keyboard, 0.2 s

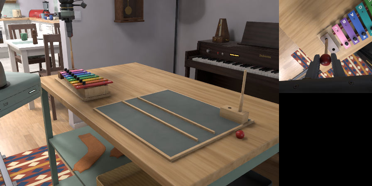R -366 142 1372, 2 100 1, 5 1 -100, 24. Base. Camera 1186, 0 32 95, 100 0 0

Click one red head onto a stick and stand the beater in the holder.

> f3 w1 x10
